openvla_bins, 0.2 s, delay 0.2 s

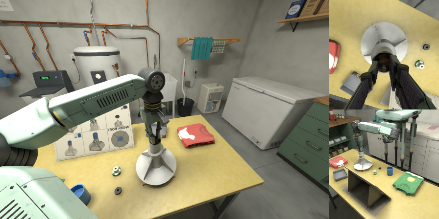R -43 115 476, 0 86 52, -81 30 -51, 22. Base. Camera 1366, 0 -86 -52

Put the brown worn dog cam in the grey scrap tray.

129 124 126 128 128 128 38 128 128 128
